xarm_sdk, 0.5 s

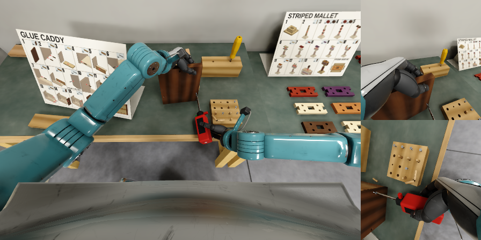R 376 -97 858, 57 74 -36, 5 -47 -88, 36, tips 15 20 124, 19 70 125, 4 71 125. L 543 -47 989, 1 -67 -74, -100 -4 2, 11, tips 17 -35 124, 21 -62 125, 4 -61 125. Base. Head 0 62. Camera 110 0 1410, 47 0 -88, 0 -100 0
right.set_servo_cartesian([375.5, -96.9, 858.0, -112.2, -17.8, -30.4])
right.set_gripper_position(317)
right.move_thumb(14.8, 20.0, 124.3)
right.move_index(19.1, 70.3, 125.4)
right.move_middle(3.9, 71.2, 125.3)
left.set_servo_cartesian([543.2, -46.8, 988.8, 178.6, -42.4, -86.8])
left.set_gripper_position(98)
left.move_thumb(17.0, -35.4, 123.6)
left.move_index(20.5, -61.6, 124.7)
left.move_middle(3.8, -61.3, 125.1)
base.move(0.0, 0.0, 0.0)
head.move(-0.1, 61.9)

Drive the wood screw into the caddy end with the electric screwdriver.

right.set_servo_cartesian([379.5, -94.3, 861.1, -128.1, -28.3, -24.0])
right.set_gripper_position(182)
right.move_thumb(21.6, 53.9, 113.4)
right.move_index(19.6, 46.8, 118.1)
right.move_middle(5.0, 58.7, 121.4)
left.set_servo_cartesian([540.6, -47.3, 976.8, 176.9, -41.7, -85.8])
left.set_gripper_position(0)
left.move_thumb(22.1, -78.2, 97.6)
left.move_index(19.8, -31.9, 109.6)
left.move_middle(5.2, -43.9, 116.8)
base.move(0.0, 0.1, 0.0)
